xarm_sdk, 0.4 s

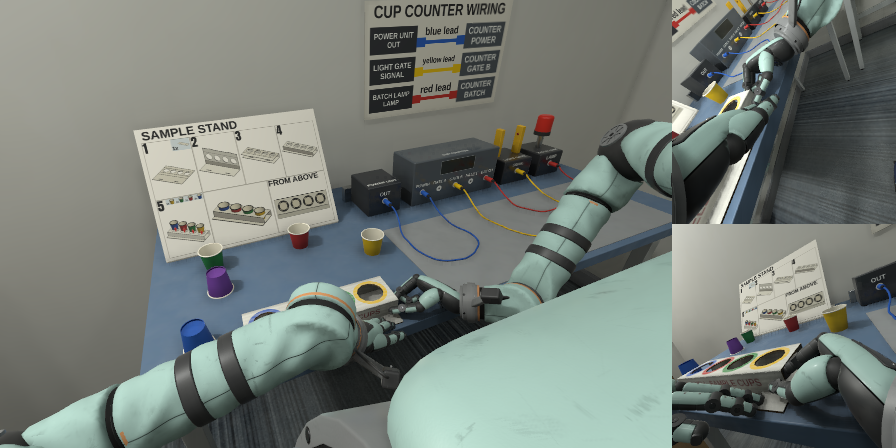R 414 -52 19, 8 94 -33, 99 -3 14, 0, tips 14 34 103, 14 44 105, 6 38 53. L 330 31 -3, -11 -5 -99, -69 72 4, 25, tips 46 -87 62, 22 -120 81, 3 -129 86. Base. Camera 53 185 444, 80 -31 -51, -38 -93 -4
right.set_servo_cartesian([413.9, -52.2, 18.7, 157.4, -69.3, 109.2])
right.set_gripper_position(0)
right.move_thumb(13.5, 34.5, 103.5)
right.move_index(14.1, 43.6, 105.1)
right.move_middle(5.7, 37.8, 53.1)
left.set_servo_cartesian([329.9, 30.9, -3.5, 177.8, -6.7, -135.8])
left.set_gripper_position(259)
left.move_thumb(46.5, -87.4, 62.5)
left.move_index(22.2, -120.3, 81.2)
left.move_middle(3.5, -128.9, 85.6)
base.move(0.0, 0.0, 0.0)

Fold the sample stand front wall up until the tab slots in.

right.set_servo_cartesian([414.0, -51.7, 18.2, 157.6, -69.3, 109.0])
right.move_thumb(9.9, 56.8, 91.8)
right.move_index(19.0, 19.1, 90.9)
right.move_middle(5.7, 37.9, 53.0)
left.set_servo_cartesian([329.3, 32.4, -9.0, 175.6, -7.0, -135.4])
left.set_gripper_position(104)
left.move_thumb(46.7, -87.8, 62.7)
left.move_index(22.1, -120.3, 81.2)
left.move_middle(1.5, -114.5, 98.7)
